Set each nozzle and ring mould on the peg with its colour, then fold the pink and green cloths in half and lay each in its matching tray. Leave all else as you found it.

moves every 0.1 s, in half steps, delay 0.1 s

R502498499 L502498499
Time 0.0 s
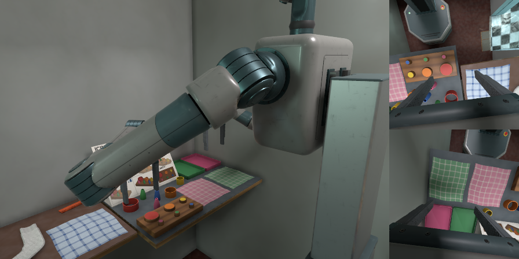C517 R527627593500600500429500430128e596590553 L446635472500600500429500430128e438575388

R502492499 L502492499
R502478499e496480501 L502478499e499482504
R501460498e496462501 L501460498e499464504
R501446498e496446501 L501446498e499450504
R502446499e496444501 L501446498e501446504
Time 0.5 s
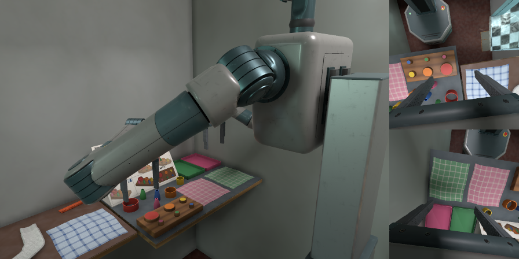C517 R527623593500600500429500430128e596585553 L446631472500600500429500430128e438571388

R502458499e496452499 L502458499e501456504
hold
hold
hold
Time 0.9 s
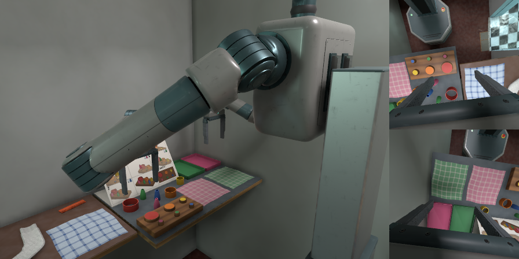C517 R527618593500600500429500430128e596580553 L446625472500600500429500430128e438565388

hold
hold
hold
R502496499 B502501499
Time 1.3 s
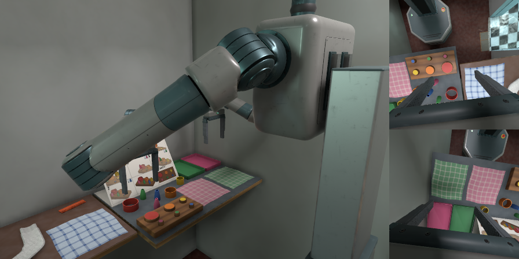C517 R527617593500600500429500430128e596580553 L446625472500600500429500430128e438565388

B509505496
B519512492
B530519487
B539523483
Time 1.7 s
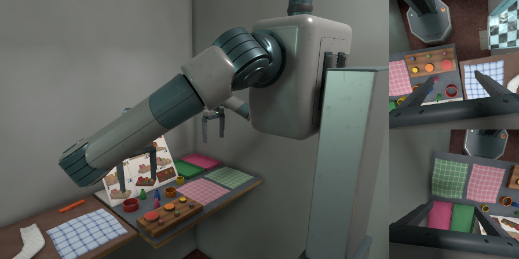C517 R523617596500600500427500432128e590579555 L440624477500600500427500432128e429565394

B545526480
B547528480
B546527480
B541524482
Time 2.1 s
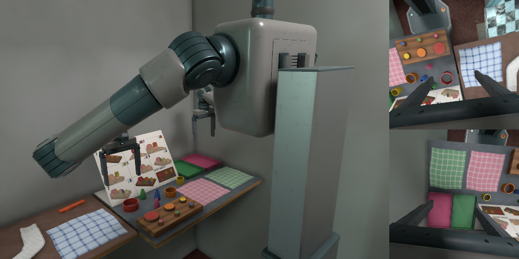C517 R510618606500600500423500436128e576579561 L420625492500600500423500436128e405565409

B533520485
B523514489
B512507494
L507494498
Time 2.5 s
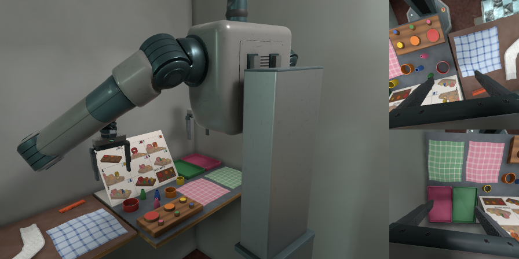C517 R504617612500600500421500439128e570580564 L410625501501600500421500439128e393565418

hold
hold
hold
hold
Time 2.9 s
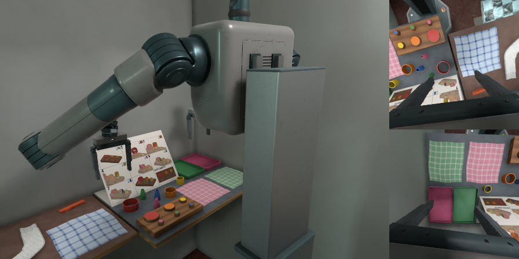C517 R506617611500600500421500439128e570580564 L412624500500600500421500439128e393565418

hold
hold
hold
hold
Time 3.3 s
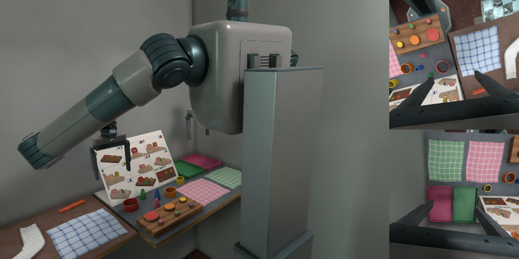C517 R505617612500600500421500439128e569580564 L411625501500600500421500439128e393565418

hold
hold
hold
hold
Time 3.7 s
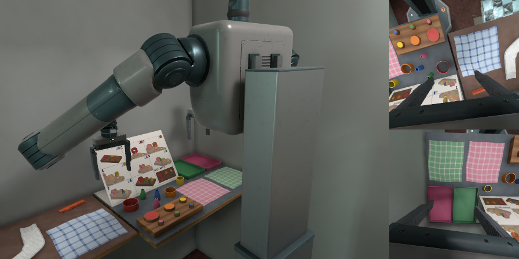C517 R505617611500600500421500439128e569580564 L411625501500600500421500439128e393565418

R498508501504508501460e503498503
R495520505510518501460e512498503
R492536508516528502460e518500501
R489546511520534503460e518506496
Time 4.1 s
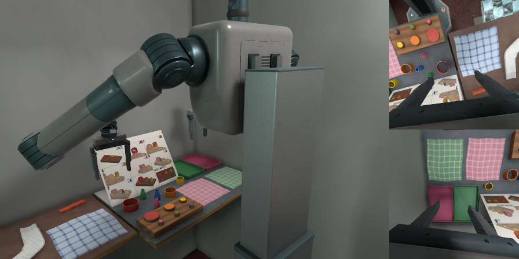C517 R504620612500600504416502445071e571580564 L411624501500600500421500439128e393565418

R491550510522538504460e514516485
R494550509524540504480
R496542501524542504500
R500536492524544504500
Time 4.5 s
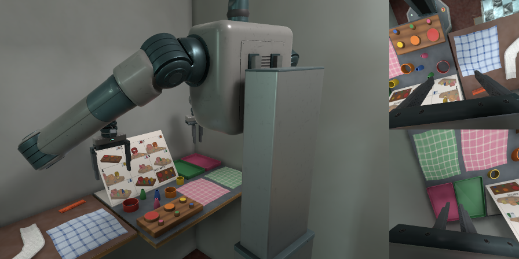C517 R503628614501599516406506465028e573583561 L411624501500600500421500439128e393565418

R507528483524544504500
R511522476524542504500
R516516471524542504500
R520514466525542507500
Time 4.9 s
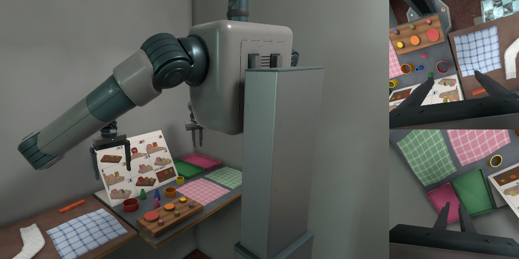C517 R504632611504596528401507490028e574590554 L411625501500600500421500439128e393565418

R524514463525540509500
R527514462526538511500
R531516463527536516500
R535516462528534520500
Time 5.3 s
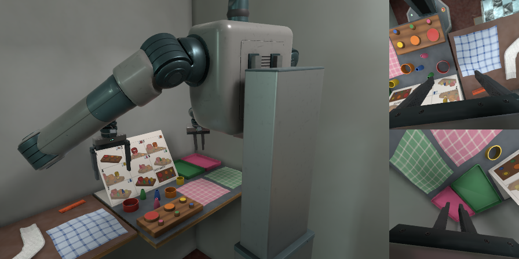C517 R507635606506592539400502510028e577595547 L411625501500600500421500439128e393565418

R540518461524532525500
R541516461523528531500e572536426
R545514464517526536500e582530425
R548512467514522539500e591524423
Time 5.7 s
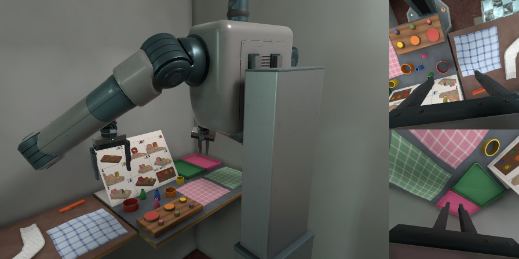C517 R514638599499586551405483528028e589603532 L411625501500600500421500439128e393565418

R552508470507520543500e593516426
R552504470501518544500e594508430
R553496473492516544500
R552490477485516541500
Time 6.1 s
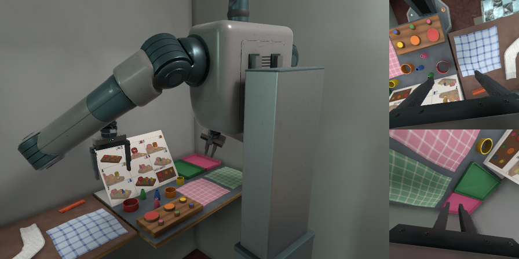C517 R522639595485583553416461537028e605605520 L411624501500600500421500439128e393565418

R549484478477516537500
R547480480472518534500
R543474479467520528500
R537470479465520524500
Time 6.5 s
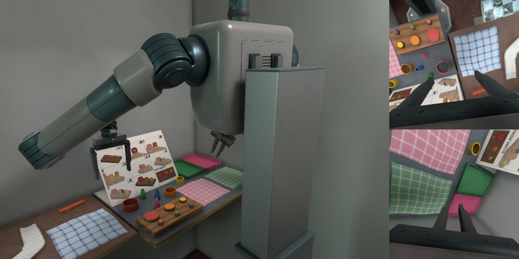C517 R529636591473586544429452551028e614603515 L411624501500600500421500439128e393565418

R530470479467518516500
R523472483472516511500
R513480489
R508490494491506504500
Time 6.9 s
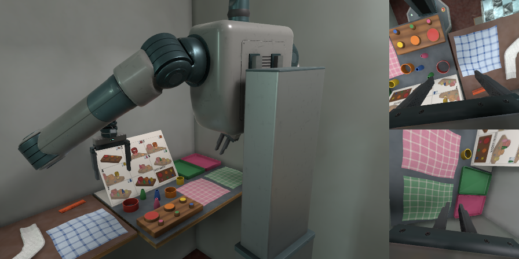C517 R533633589469589533437455564028e615603516 L411624501500600500421500439128e393565418

hold
hold
R501498496
hold
L506510502500498500500
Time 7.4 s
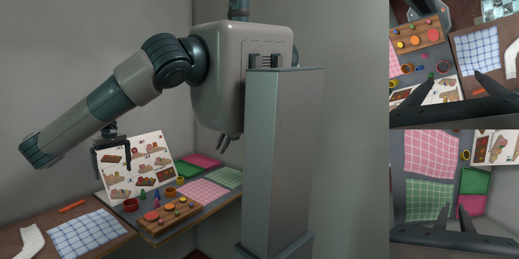C517 R534632588469590531439456566028e615603516 L411624501500600500421500439128e393565418

L516530509500496500500
L531556517500492500500
L541578526500490500500
L549594532500486500500
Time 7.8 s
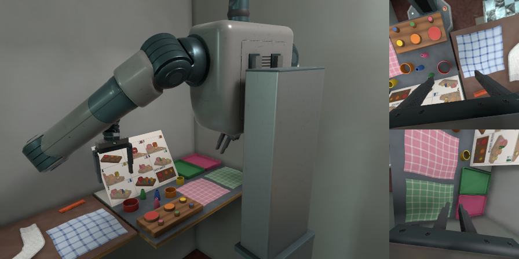C517 R533632588469590531439456566028e614603516 L413630503500600500423500437128e394568420

L553602533502486501500
L548602530502486501460
L537598523501490502460
L525582513501494502474
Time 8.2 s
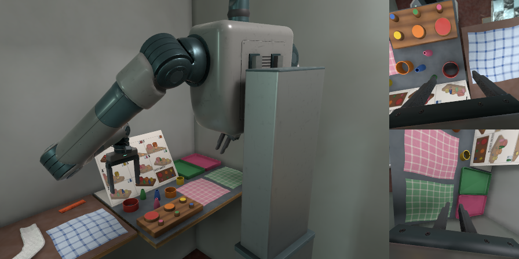C517 R533632588469590531439456566028e614603516 L421646508501600500428500431098e402577425

L515558506
L506532502
hold
L500504500
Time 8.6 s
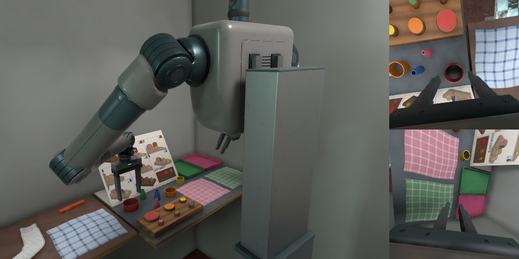C517 R533632588469590531439456566028e614603516 L423656509500600500429500430088e407582426

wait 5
L501498496
L501496496
hold
hold
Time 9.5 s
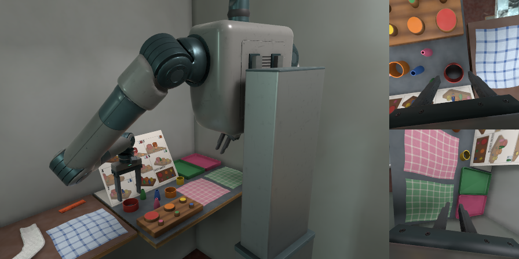C517 R534632588469590531439456566028e615603516 L423656509499600500429500430088e407582426

hold
L501522496
L501546496
L503564497
L501566496
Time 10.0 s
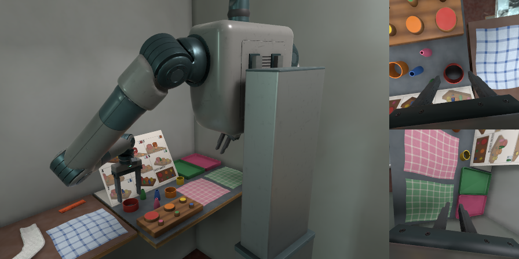C517 R534632588469590531439456566028e615603516 L423660509500600500429500430088e409583426

L501550496500500500500
L501532498
hold
hold
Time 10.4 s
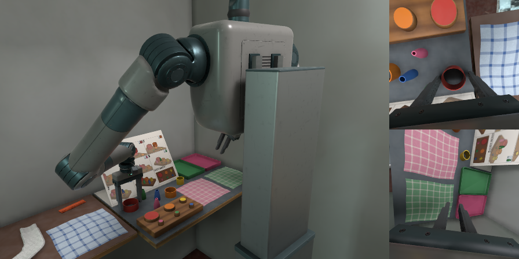C517 R534632588469590531439456566028e615603516 L424668509500600500429500430088e411585426

hold
L501498498500500500497
hold
L501498498500500500497
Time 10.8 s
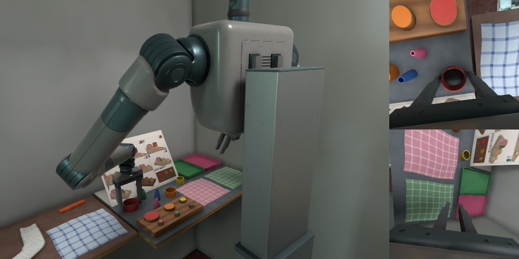C517 R534632588469590531439456566028e615603516 L424669509500600500429500430085e411586426

hold
L501498498500500500497
hold
L501498498500500500497
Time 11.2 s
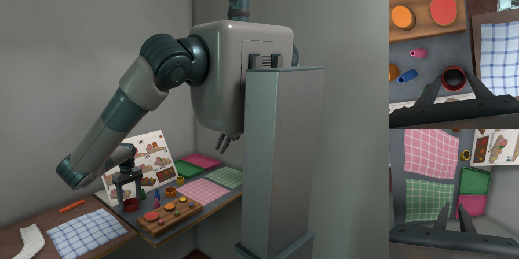C517 R534632588469590531439456566028e615603516 L424669509500600500429500430078e411586426

hold
L501498498500500500497
hold
L501498498500500500497
